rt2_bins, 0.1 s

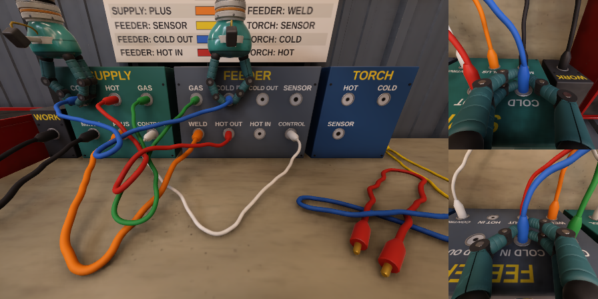R 612 -11 169, 10 0 -100, -6 100 0, 12, tips 0 -15 145, 12 14 146, -12 13 146. L 614 354 168, 10 0 -100, 3 100 0, 11, tips 0 15 144, 12 -13 146, -12 -13 146. Base. Head 0 23. Camera 197 0 211, 92 0 -38, 0 -100 0

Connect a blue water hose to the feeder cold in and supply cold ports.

0 125 128 128 128 128 128 254 128 122 133 128 132 131 128 132 130 125 128 128 127 128 128 255 128 134 133 128 124 131 128 123 131 128 128 128 128 128
